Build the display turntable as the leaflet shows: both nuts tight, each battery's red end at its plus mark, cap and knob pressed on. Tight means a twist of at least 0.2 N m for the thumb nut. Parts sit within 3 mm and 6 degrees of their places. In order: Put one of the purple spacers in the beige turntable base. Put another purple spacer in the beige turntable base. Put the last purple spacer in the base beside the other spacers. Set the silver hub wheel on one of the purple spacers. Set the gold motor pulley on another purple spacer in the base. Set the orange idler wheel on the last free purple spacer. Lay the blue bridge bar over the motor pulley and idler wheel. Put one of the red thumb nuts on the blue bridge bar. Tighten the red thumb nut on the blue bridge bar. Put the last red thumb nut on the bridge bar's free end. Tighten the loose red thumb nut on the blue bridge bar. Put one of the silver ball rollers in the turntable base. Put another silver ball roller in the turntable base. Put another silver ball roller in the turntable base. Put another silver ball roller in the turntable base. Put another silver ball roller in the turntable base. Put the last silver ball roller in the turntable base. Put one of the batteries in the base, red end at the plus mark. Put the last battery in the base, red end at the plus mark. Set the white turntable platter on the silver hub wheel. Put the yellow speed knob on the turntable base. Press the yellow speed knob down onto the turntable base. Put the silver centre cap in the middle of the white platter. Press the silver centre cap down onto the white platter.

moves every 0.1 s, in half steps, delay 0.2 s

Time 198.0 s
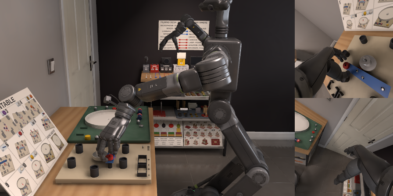C516 R534536680499600501403499524096t515488623i521606624m504606625r487607622l472604602e611527719 L465606455499600502547499588040t515481624i524426626m507426625r490460566l478461560e548532451

Re500498500 L500500502500444498500
L500498502500444500500
L500502502500444498500e459524520
L498496500500444500500
L498498502500446500500
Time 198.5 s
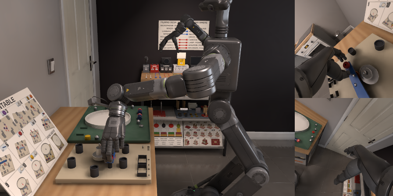C516 R534536680500600501403499524096t515488623i521606624m504606625r487607622l472604602e611527719 L465606455499600502498498600040t515481624i524426626m507426625r490460566l478461560e538539455

L500500502500446498500
L498498500500444498500
L498500500500444498500
L498500502500444500500
L500500502500444500500
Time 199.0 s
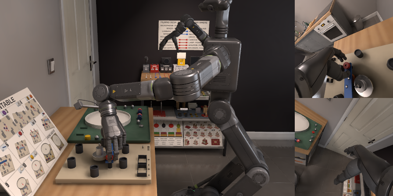C516 R534536680499600500403499524096t515488623i521606624m504606625r487607622l472604602e611528719 L464606455499600501450498587040t515481624i524426626m507426625r490460566l478461560e528544462

L500500502500446500500
L500500500500454500500
L500500500498466500500
L500500500498482500500
L500500500500494500500
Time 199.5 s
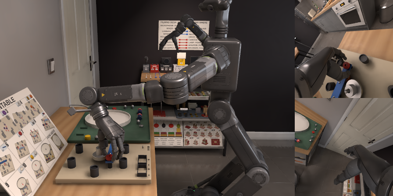C516 R534536680500600500403499524096t515488623i521606624m504606625r487607622l472604602e611528719 L464607455498600500418498557040t515481624i524426626m507426625r490460566l478461560e521548468

L500498500
hold
hold
Lt500498500i500504499m500502500
Lt500495500i500507499m500505500
Li500506500
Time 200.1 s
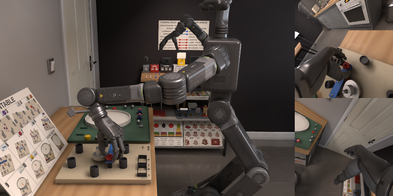C516 R534536680500600500403499524096t515488623i521606624m504606625r487607622l472604602e611528719 L464607455498600500416498555039t515480624i524427626m507426625r490460566l478461560e520548469

Lt500496500i500504500m500505500
Lt500497500i500504500m500505500
Lt500497500i500505500m500505500
Lt500497500m500505500
Lt500496500i499505500m500505500
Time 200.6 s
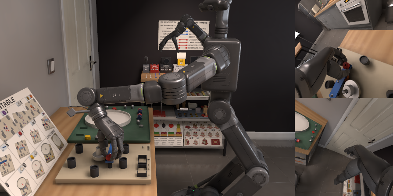C516 R534536680500600500403499524096t515488623i521606624m504606625r487607622l472604602e611528719 L464607455498600500417498555024t515474624i524436625m507434625r490460566l478461560e520548469

Li499500500m500505500
Li499503499m500502499
Lt501485496i499508498m499506497r500500498l501500498
Lt502478493i498512496m499510495r500500497
Lr500500497l501500497
Lt502478493i498512496m500511496r500500497
